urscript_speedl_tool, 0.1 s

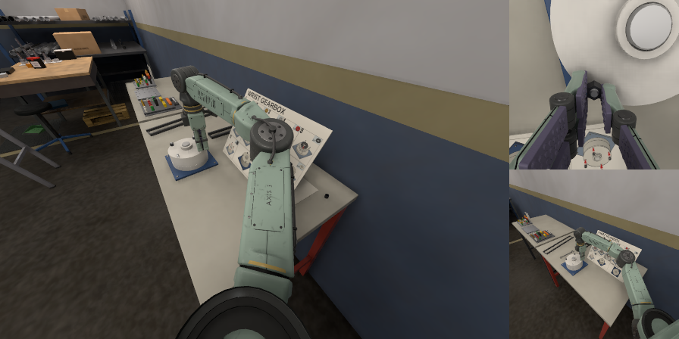R -214 396 587, -1 100 1, -41 -1 91, 12. Base. Head -8 42. Camera 490, 0 67 74, 100 0 0

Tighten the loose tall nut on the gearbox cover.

speedl(in_tool([0.007, -0.006, 0.000, 0.07, 0.03, 2.09]), a=5)
rq_move(255)
set_base([0.000, 0.000, 0.00])
set_head([0.00, 0.00])
